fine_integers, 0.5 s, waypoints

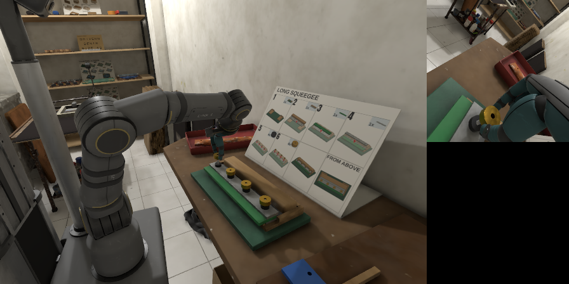R 393 127 943, 0 0 -100, -10 99 0, 12, tips 13 21 104, 13 55 105, 6 37 54. Base. Camera 204 -505 1280, 24 88 -40, 96 -29 -5
39270,12681,94345,1600,-31365,-25,1206,1260,2132,10395,1304,5543,10483,584,3653,5374,0,0,0

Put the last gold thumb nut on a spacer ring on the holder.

39333,12690,93866,1656,-31382,-34,0,1316,2862,10229,1404,4771,10289,584,3737,5302,-15,-5,0
